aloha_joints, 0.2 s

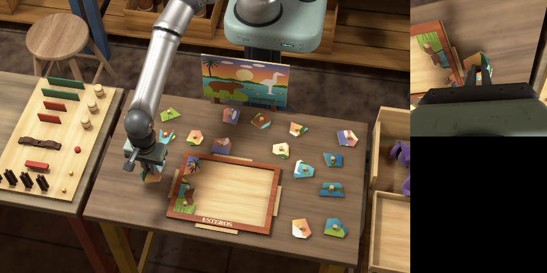R joints 25 61 16 62 -16 59 -5, 684 -201 66, 0 0 -100, -7 -100 0, 11. Torso joints 588. Base. Camera 1502 222 1480, -55 -17 -81, -22 97 -5
[0.439, 1.063, 0.275, 1.075, -0.277, 1.038, -0.090, 0.10, 0.588, 0.000, 0.000, 0.000]

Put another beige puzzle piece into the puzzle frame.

[0.441, 1.045, 0.303, 1.117, -0.305, 1.022, -0.200, 0.07, 0.588, 0.000, 0.000, 0.000]
